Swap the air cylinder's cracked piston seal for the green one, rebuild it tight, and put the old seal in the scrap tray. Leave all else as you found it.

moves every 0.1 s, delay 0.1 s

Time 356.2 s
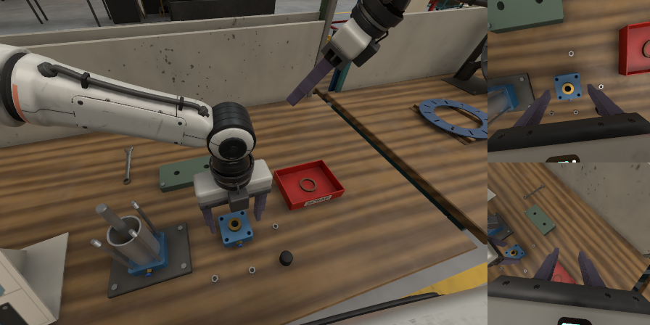C547 R528566354459588525554501584050e613517287 L496614301500600499596501528094e427520284

L498515500
L498519501
L499518501
L500514502
L499509501
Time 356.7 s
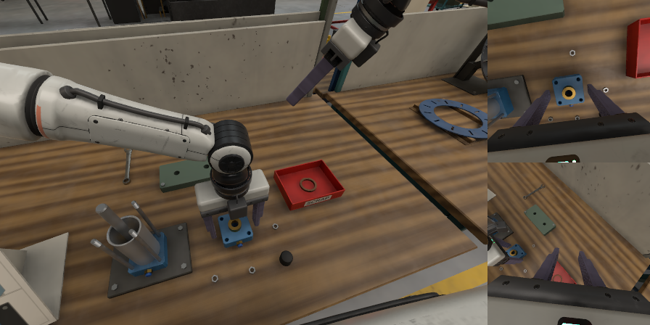C547 R528566354459588525554501584050e613517287 L495621301500600499596501528094e427525286

L499505501
hold
hold
L501500500500500500461
hold
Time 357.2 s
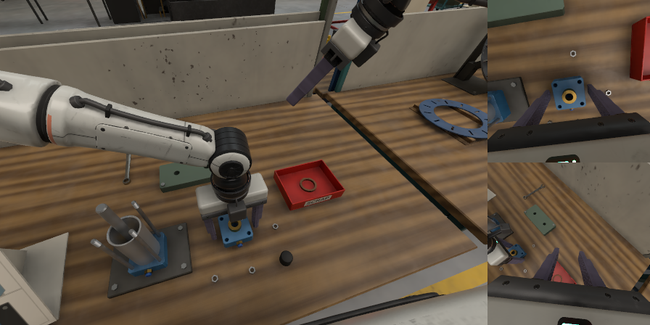C547 R528566354459588525554501584050e613517287 L495624302500600499596501528094e428526286

hold
hold
hold
hold
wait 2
L500492500
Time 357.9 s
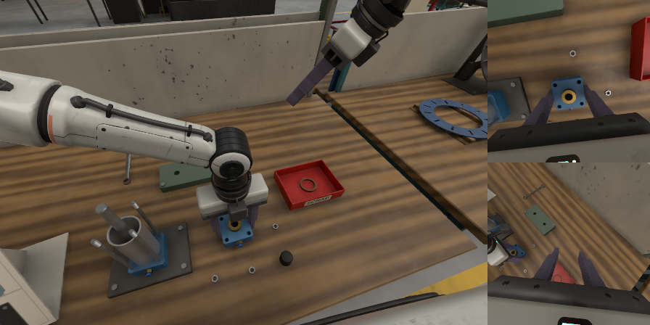C547 R528566354459588525554501584050e613517287 L495624302500600499596501528072e428526286

L500482500
L500466501e495478494
L498452500
L494444498
L488442495
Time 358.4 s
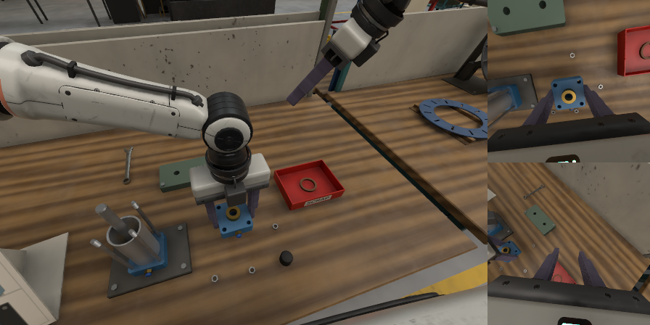C547 R528566354459588525554502584050e613517287 L495607302500600499596501528072e425518284

L477445492e473472480
L466448488e466474475
L460450486e461479471
L458452485e461483469
L455456484e461488466
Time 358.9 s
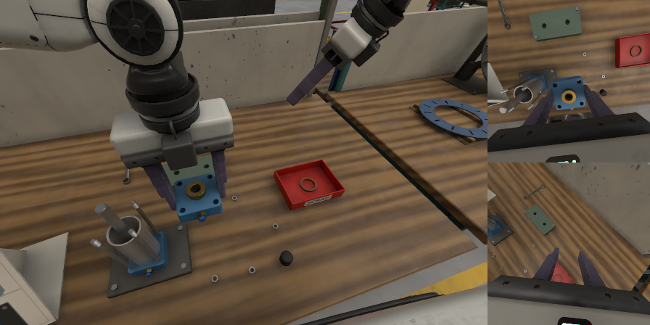C547 R528566354459588525554502584050e613517287 L478578296500600499596500528072e409504271

L452462484e461494464
L450475483e461502464
L451487483e464508466
L462496488e473509474
L476501492e483508483
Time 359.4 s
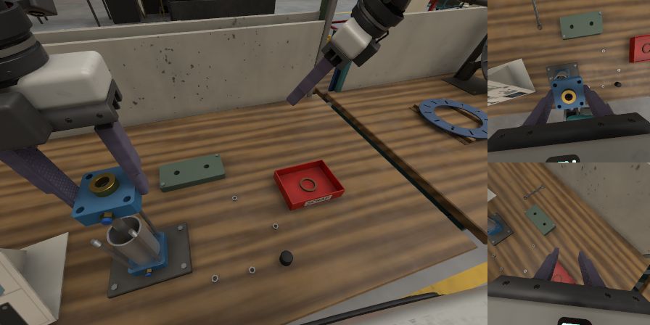C547 R528566354459588525554502584050e614517287 L453564287500600499596500528072e387503252

L488503496e492505492
L496503499e498502498
hold
hold
hold
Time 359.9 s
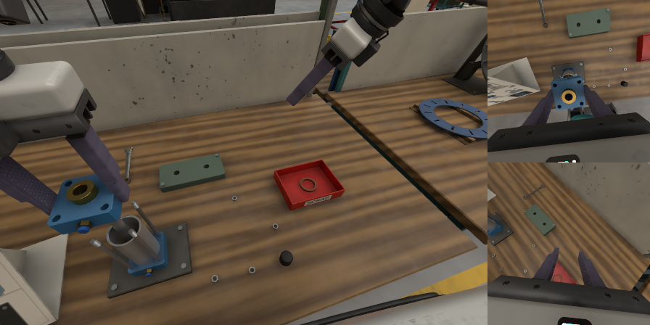C547 R528566354459588525554501584050e613517287 L448565285500600499596501528072e382506247

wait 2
L500501501500501500500
L500503502
L500505502
L500505501
L500504500
L500503501
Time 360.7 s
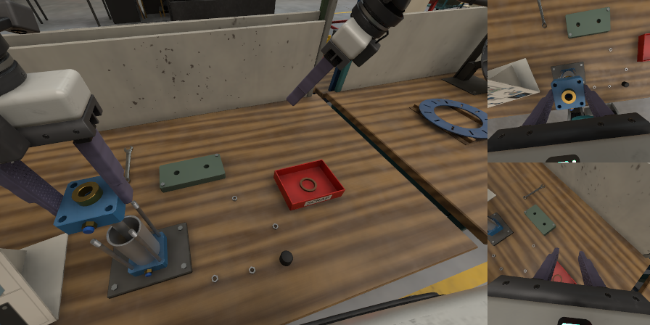C547 R528566354459588525554501584050e613517287 L448568286499600498596501527072e382507248

hold
hold
hold
L501502500
L501506500
L501512500
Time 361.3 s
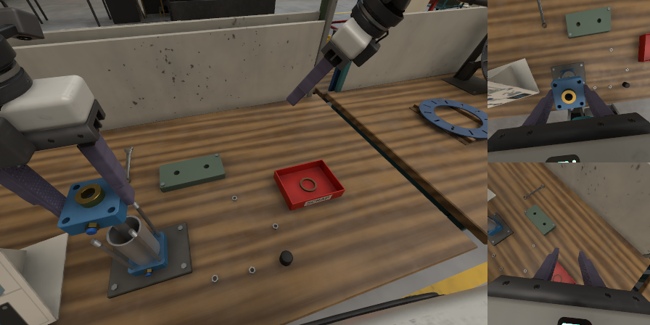C547 R528566354459588525554501584050e613517287 L448569286500600499596501527072e382507248

L500516500
L500515500
L500512500
L500508500
L500505500
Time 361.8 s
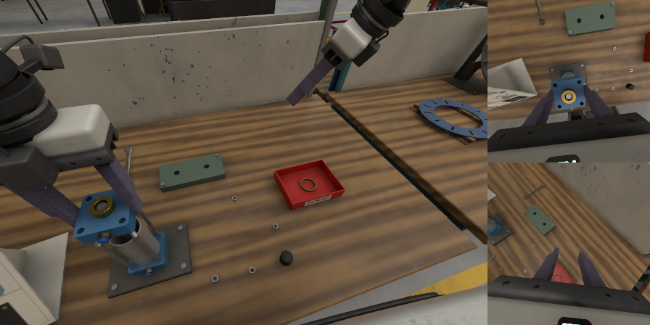C547 R528566354459588525554501584050e613517287 L448577286499600498596501527072e381510250

L500503501
L501503500
L501503501
hold
hold
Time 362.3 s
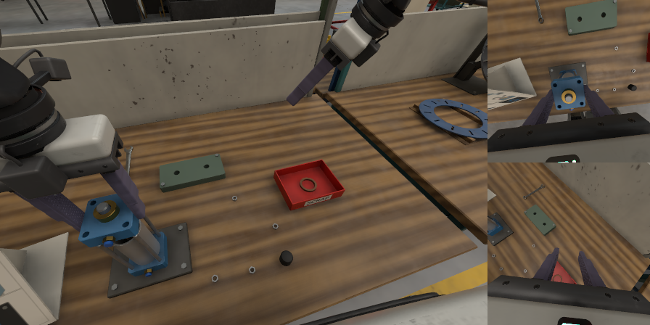C547 R528566354459588525554501584050e613517287 L448580286499600498596501527072e381512250

R500500500
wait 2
L500501501
L500504501
L500508501
L500511501e499502500
L500511501e499502500
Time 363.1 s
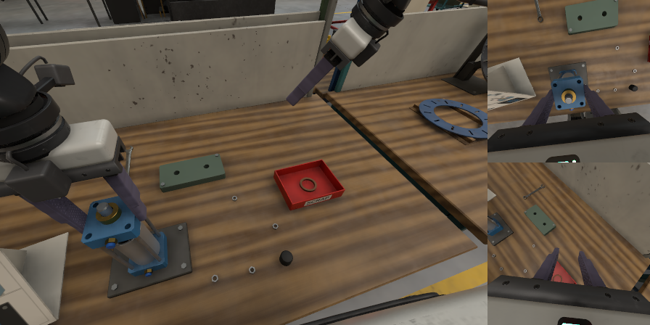C547 R528566354459588525554501584050e613517287 L448582286499600498596501527072e381513251

L500509501e499503501
L499507501e499503501
L500504501e499501500
L500503501
L500503501
